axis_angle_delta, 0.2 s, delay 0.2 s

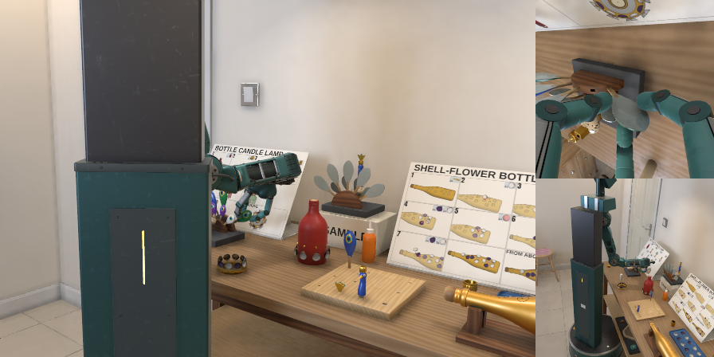R 402 -193 90, 34 41 -85, -87 -20 -45, 31, tips 0 -24 152, 20 12 152, -21 12 152. Base. Camera -1009 -168 424, 99 -6 -16, -6 -100 2

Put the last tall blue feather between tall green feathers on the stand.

position: 1.2 -2.9 3.9; rotation: -0.56 -0.56 0.62 7.6; gripper: 3.2; thumb: 0.0 0.0 0.0; index: 0.0 0.1 0.0; middle: -0.1 0.0 0.0
base: 0.0 0.0 0.0
